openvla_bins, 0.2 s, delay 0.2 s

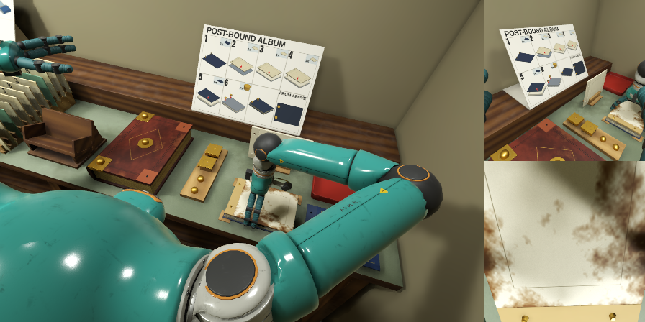R 47 127 787, -7 68 73, -29 68 -67, 126, tips 0 -79 143, 12 79 143, -12 79 143. L -416 -251 603, 91 -19 37, 39 66 -64, 126, tips 0 75 145, 12 -74 147, -12 -74 147. Base. Camera 676, 7 -69 -72

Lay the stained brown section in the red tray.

128 124 123 128 128 128 253 128 128 128 128 128 128 128 128 128 128 128 128 128 128 128 255 128 128 128 128 128 128 128 128 128 128 128 128
